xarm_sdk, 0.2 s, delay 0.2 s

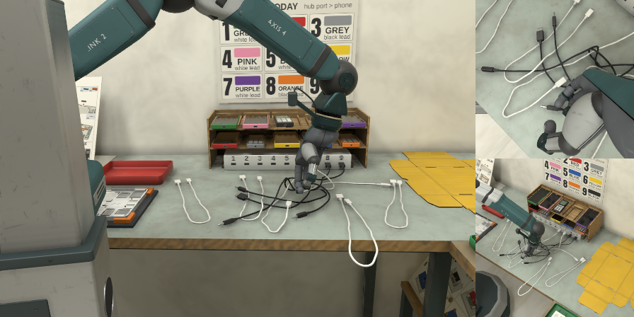R 67 -501 879, -61 29 -74, 78 3 -63, 15, tips 17 26 106, 17 68 108, 6 44 74. Base. Camera -654 -263 1178, 95 -14 -29, -15 -99 -3
arm.set_servo_cartesian([67.1, -501.2, 879.4, -139.7, -13.9, 80.6])
arm.set_gripper_position(129)
arm.move_thumb(17.1, 26.2, 106.4)
arm.move_index(17.2, 67.7, 108.1)
arm.move_middle(6.4, 43.7, 74.3)
base.move(0.0, 0.0, 0.0)

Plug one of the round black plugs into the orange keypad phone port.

arm.set_servo_cartesian([73.1, -508.9, 876.6, -143.2, -21.6, 96.0])
arm.set_gripper_position(128)
arm.move_thumb(17.0, 26.4, 106.4)
arm.move_middle(6.4, 44.0, 74.4)
